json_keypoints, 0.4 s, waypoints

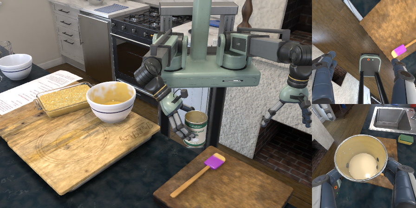R 690 -148 218, 37 65 -67, 86 -50 0, 66, tips 0 -45 146, 12 38 146, -12 37 147. L 683 170 230, 0 0 -100, 0 -100 0, 126, tips 0 75 145, 12 -74 147, -12 -74 147. Camera 1475 -315 805, -85 4 -52, 5 100 0
{"right": {"points": [644.8, -225.2, 297.9, 652.5, -126.1, 218.1, 726.7, -169.4, 217.7], "thumb": [0.0, -45.4, 145.5], "index": [11.5, 37.7, 146.4], "middle": [-11.5, 37.4, 146.6]}, "left": {"points": [683.2, 169.8, 350.4, 683.1, 96.8, 230.3, 683.1, 242.9, 230.4], "thumb": [0.0, 75.2, 145.4], "index": [11.5, -74.1, 146.5], "middle": [-11.5, -74.1, 146.5]}}

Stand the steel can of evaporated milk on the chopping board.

{"right": {"points": [751.7, -126.1, 204.3, 768.3, -30.8, 124.6, 829.8, -68.9, 124.8], "thumb": [0.0, -23.3, 142.6], "index": [11.5, 20.4, 143.4], "middle": [-11.5, 18.8, 143.5]}, "left": {"points": [683.1, 169.9, 350.4, 683.0, 96.9, 230.4, 683.0, 243.0, 230.4]}}
